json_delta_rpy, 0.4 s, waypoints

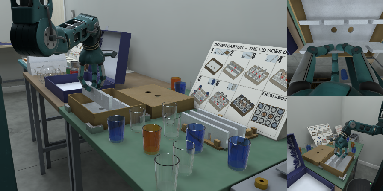R 335 156 107, -2 -1 -100, -69 -72 2, 10, tips 0 -12 151, 11 6 151, -13 8 152. Base. Camera -238 -671 363, 69 67 -28, 70 -72 0

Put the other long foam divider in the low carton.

{"arm": {"position": {"x": 0.7, "y": 0.6, "z": -10.6}, "grip": 0.00, "thumb": {"thumb_x": -1.0, "thumb_y": 3.0, "thumb_z": -1.0}, "index": {"index_x": -5.1, "index_y": 1.9, "index_z": -1.7}, "middle": {"middle_x": 11.1, "middle_y": -7.1, "middle_z": -5.8}}}
